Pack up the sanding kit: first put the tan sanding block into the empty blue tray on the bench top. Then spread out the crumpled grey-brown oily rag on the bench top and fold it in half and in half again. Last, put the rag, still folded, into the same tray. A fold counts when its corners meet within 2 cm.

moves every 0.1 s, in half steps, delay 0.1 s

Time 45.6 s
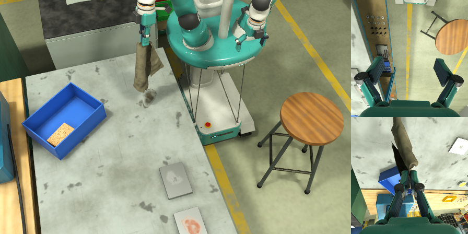C556 R471748504491597478554486417003e490720581 L577767515500600500596500530096e607728578

hold
hold
hold
hold
hold
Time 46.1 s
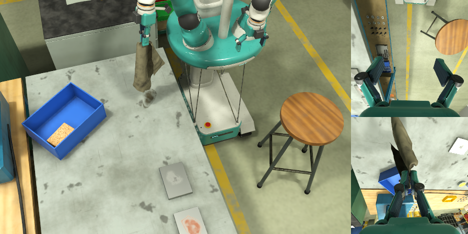C556 R471748504491597478554486417003e490720581 L577767515500600500596500530096e607728578

hold
hold
hold
hold
hold
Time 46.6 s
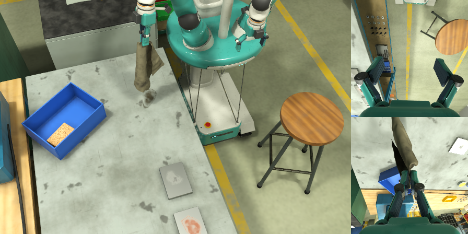C556 R471748504491597478554486417003e490720581 L577767515500600500596500530096e607728578

hold
hold
hold
hold
hold
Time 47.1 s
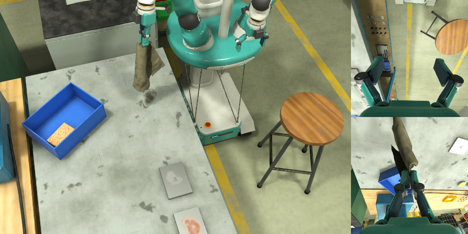C556 R471748504491597478554486417003e490720581 L577767515500600500596500530096e607728578

hold
hold
hold
hold
hold
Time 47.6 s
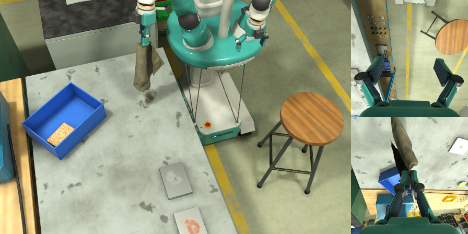C556 R471748504491597478554486417003e490720581 L577767515500600500596500530096e607728578

hold
hold
hold
hold
hold
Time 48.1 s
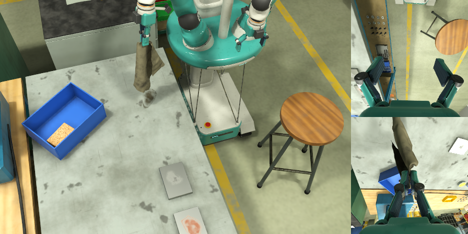C556 R471748504491597478554486417003e490720581 L577767515500600500596500530096e607728578

hold
hold
hold
R497496501
R495496502500498500500
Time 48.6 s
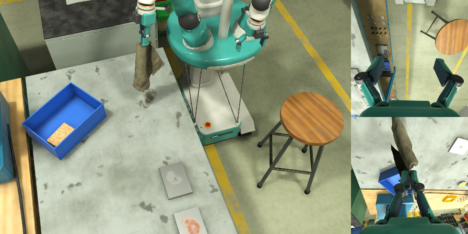C556 R471748504491597478554486417003e490720581 L577767515500600500596500530096e607728578

R491496505
R488498506498496499500
R485498508498496499500
R480500510500494500500
R472500511500492500500
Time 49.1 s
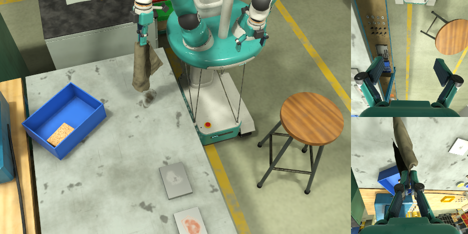C556 R468748505492597477556485419003e490720582 L577767516500600500596500530096e607728578

R471498510500492500500
R464498516499490502500
R457502521499488502500
R451502523500486500500
R450502525502486501500
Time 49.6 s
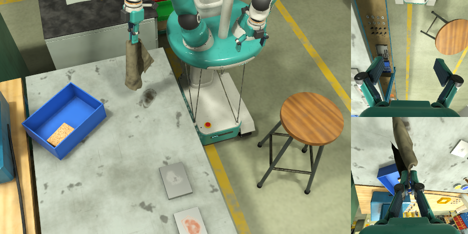C556 R459750509494597476564485424003e489720583 L577767515500600500596500530096e607728578

R447504523502484501500
R445502523500484500500
R443502522500486500500
R444502520499486502500
R451502519499486502500
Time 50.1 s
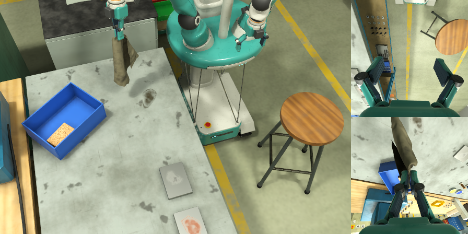C556 R444751515498597476574485434003e487722581 L577767516500600500596500530096e607728578

R456500519502486501500
R461500517502488501500
R464500514500490500500
R470498512500492500500
R476496509499494502500
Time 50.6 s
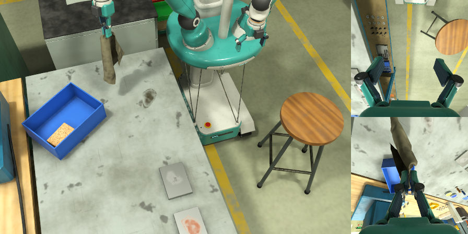C556 R432752520501597476582486444003e481725576 L577767515500600500596500530096e607728578

R481498507499496502500
R487498505500496500500
R491498505
R494498504
hold
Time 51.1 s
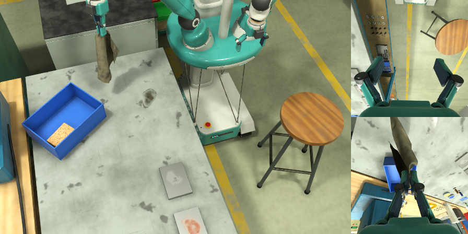C556 R427752521501597476584486448003e477728574 L577767515500600500596500530096e607728578

hold
hold
R499496502500498500500
hold
hold
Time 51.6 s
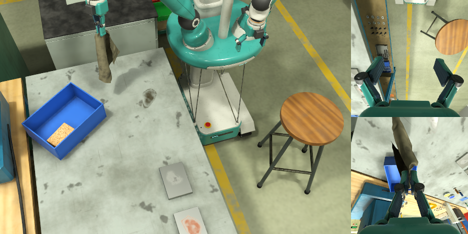C556 R426752522501597476584486448003e477728574 L577767515500600500596500530096e607728578

hold
hold
hold
hold
hold
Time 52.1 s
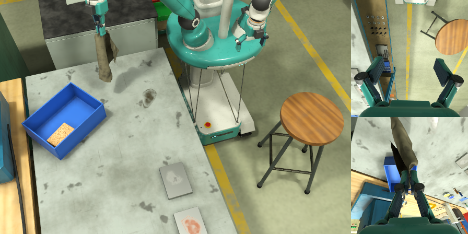C556 R426752522501597476584486448003e477728574 L577767515500600500596500530096e607728578

hold
hold
hold
hold
hold
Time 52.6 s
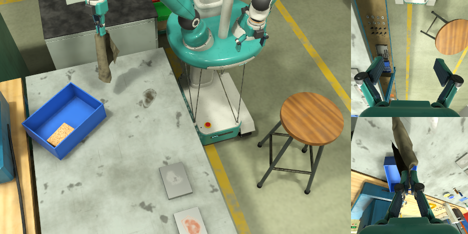C556 R426752522501597476584486448003e477728574 L577767515500600500596500530096e607728578

hold
hold
hold
hold
hold
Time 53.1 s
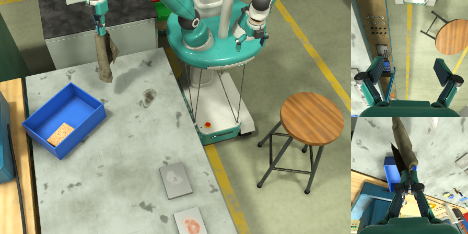C556 R426752522501597476584486448003e477728574 L577767515500600500596500530096e607728578

hold
hold
hold
hold
hold
R505510498502500501500
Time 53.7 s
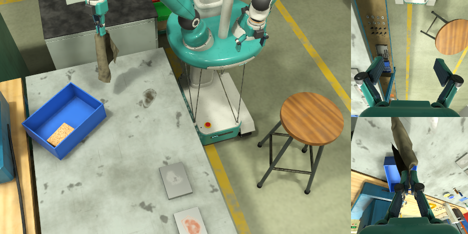C556 R426752522501597476584486448003e477728574 L577767515500600500596500530096e607728578

R509524495504500502500
R514532493503500504500
R519538493505500504500
R522540495505498504500
R521540492505498504500
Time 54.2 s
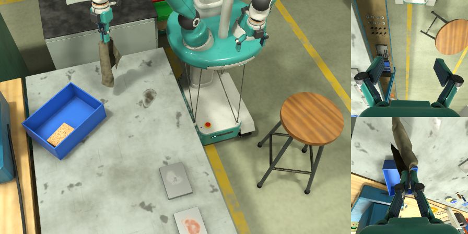C556 R431762520498598480585491448003e483724578 L577767516500600500596500530096e607728578

R525536490506500505500
R529532485506500505500
R531530482505500504500
R531530482505500504500
R531530482506498505500
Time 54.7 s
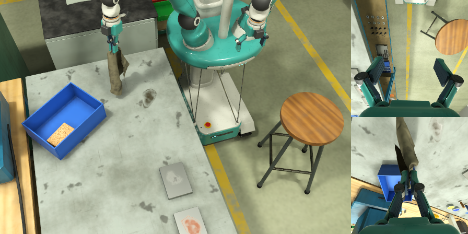C556 R439773515494599485585498448003e486722580 L577767515500600500596500530096e607728578

R534528481506498505500
R535528483505500504500
R532528484505500504500
R529528485505498504500
R529530485505498504500
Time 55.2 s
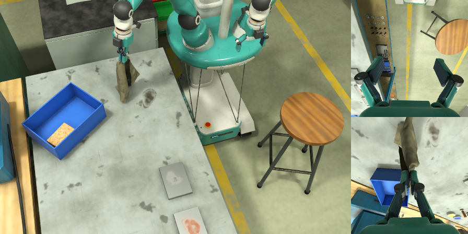C556 R447781511489599490585504448003e487722580 L577767516500600500596500530096e607728578

R532530484506500505500
R532530484506500505500
R530530483505498504500
R530530483505498504500
R532530484505500503500
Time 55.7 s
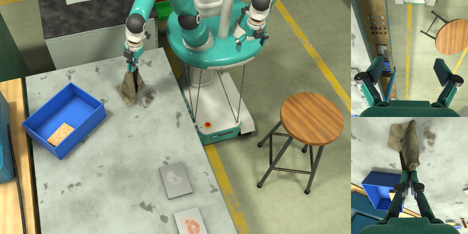C556 R455790506484599495586511449003e487722577 L577767515500600500596500530096e607728578

R531532486505500503500
R526530488505500504500
R520524490505500504500
R518516491
R514512493502498501500
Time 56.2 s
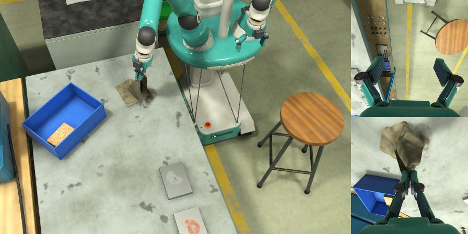C556 R463799503481598500585517450003e487724571 L577767515500600500596500530096e607728578

R508504497
hold
hold
hold
hold
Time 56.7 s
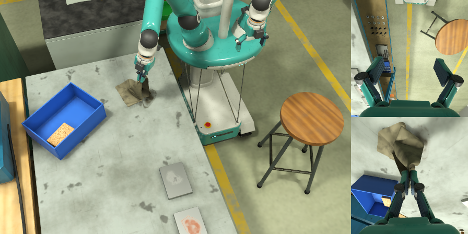C556 R464800502481598500585517451003e487724570 L577767515500600500596500530096e607728578

hold
R499498502
R501492498501502503500
R505478494503502504500
R510466487505502504500
R515460478508502506500
R513468468508502506500
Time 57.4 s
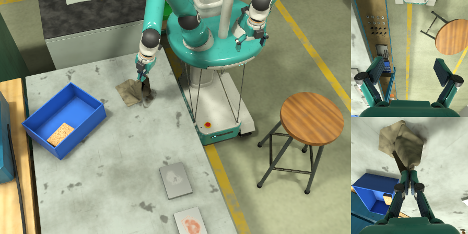C556 R465796500478598502584520450003e488724569 L577767515500600500596500530096e607728578

R507492457506502505500
R500514453505502504500
R496528458503502504500
R494534462503502504500
R489536462
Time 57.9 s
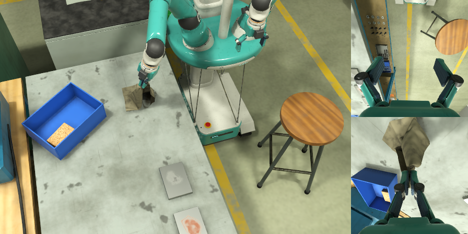C556 R467796489474596508582526449003e489730555 L577767515500600500596500530096e607728578

R489536462501500503500
R490536464501500503500
R492536465501500503500
R492538465501500503500
R496538467503500504500
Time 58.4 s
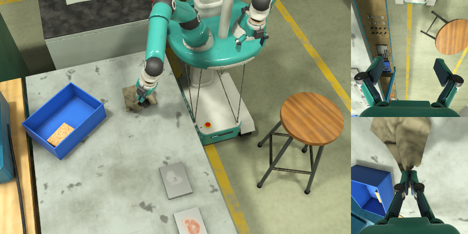C556 R465807479472595511581529449003e489739543 L577767515500600500596500530096e607728578

R502538468503502504500
R506528474
R504512486499500502500
hold
hold
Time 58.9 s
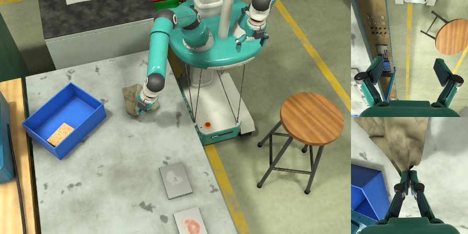C556 R465816471470595513580532449003e490748534 L577767515500600500596500530096e607728578

hold
hold
R499496502
hold
hold
R506500492500502500500
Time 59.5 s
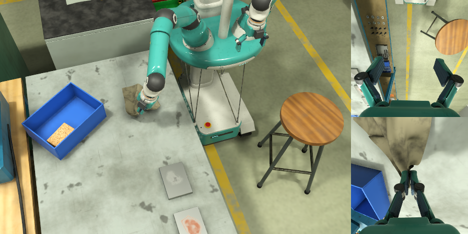C556 R465816471470595512580532449003e490748534 L577767515500600500596500530096e607728578

R511506481499502497500
R517510473497504496500
R521512470495506496500
R521512470495504496500
R519514469496504494500
